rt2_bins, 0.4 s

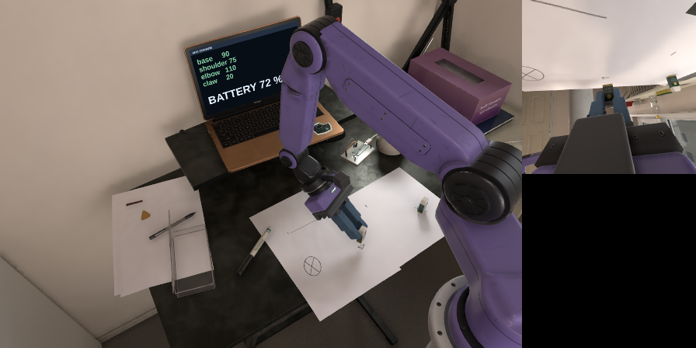R 308 -41 49, -67 -30 -68, 40 -92 0, 18. Camera -29 309 737, 63 -27 -73, -48 -87 -9

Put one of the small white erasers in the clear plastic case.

0 132 139 148 128 128 128 222
